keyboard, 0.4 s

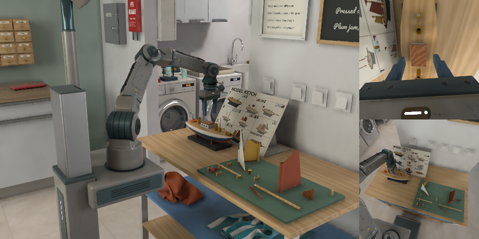R 153 500 1844, 0 100 2, -76 2 -65, 60. Camera 671, 0 28 96, 100 0 0

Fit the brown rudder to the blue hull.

> d44 r30 s85 i1 q19 j1 x28
